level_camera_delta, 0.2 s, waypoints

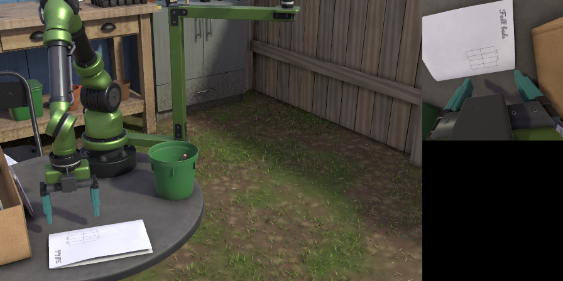R -323 626 1029, 0 100 0, -96 0 -29, 94. Camera 674, 0 40 92, 100 1 0

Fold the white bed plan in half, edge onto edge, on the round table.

R505456516500500500500
